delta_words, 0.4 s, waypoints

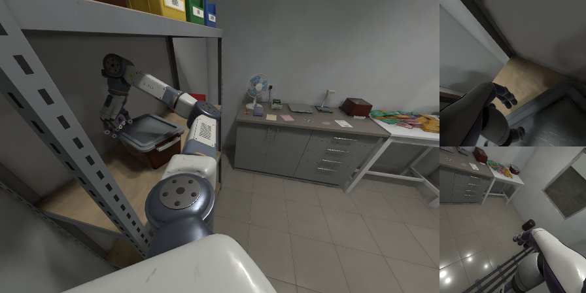R 362 93 86, 0 100 0, 94 0 34, 96, tips 15 -12 123, 21 106 124, 4 106 125, -13 107 122, -28 104 102. L -385 289 514, 9 98 20, 57 -22 79, 44, tips 15 -18 124, 23 -76 126, 6 -77 125, -10 -40 66, -21 -39 60. Base. Camera 464, 0 59 81, 100 0 0

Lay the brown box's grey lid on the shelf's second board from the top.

R right 0 L left 6 down 34 near 1 cw 1 open 1t500500500i500500500m500500500r500500500l500500500 B500500500
